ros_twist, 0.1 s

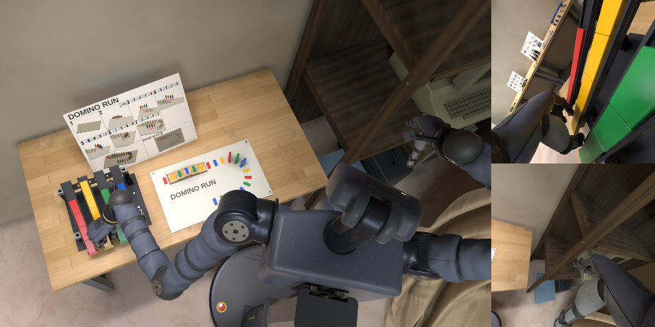R 350 -175 586, 0 0 -100, 100 0 0, 96, tips 15 -12 123, 21 106 124, 4 106 125, -13 107 122, -28 104 102. L 33 654 56, -24 -17 -96, 56 -83 0, 23, tips 15 -21 124, 15 -73 125, 6 -43 74, -10 -40 66, -21 -39 60. Base. Camera -185 245 1470, 39 -1 -92, 19 -98 9

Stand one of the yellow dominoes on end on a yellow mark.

right_twist: {linear: {x: 0.000, y: 0.000, z: 0.000}, angular: {x: 0.00, y: 0.00, z: 0.00}}
right_gripper: {position: 0.096}
right_thumb: {thumb_x: 0.000, thumb_y: 0.000, thumb_z: 0.000}
right_index: {index_x: 0.000, index_y: 0.000, index_z: 0.000}
right_middle: {middle_x: 0.000, middle_y: 0.000, middle_z: 0.000}
right_ring: {ring_x: 0.000, ring_y: 0.000, ring_z: 0.000}
right_little: {little_x: 0.000, little_y: 0.000, little_z: 0.000}
left_twist: {linear: {x: 0.000, y: 0.000, z: 0.000}, angular: {x: 0.00, y: 0.00, z: 0.00}}
left_gripper: {position: 0.019}
left_thumb: {thumb_x: -0.001, thumb_y: -0.041, thumb_z: 0.000}
left_index: {index_x: 0.000, index_y: 0.032, index_z: 0.001}
left_middle: {middle_x: 0.000, middle_y: 0.000, middle_z: 0.000}
left_ring: {ring_x: 0.000, ring_y: 0.000, ring_z: 0.000}
left_little: {little_x: 0.000, little_y: 0.000, little_z: 0.000}
cmd_vel: {linear: {x: 0.000, y: 0.000}, angular: {z: 0.00}}
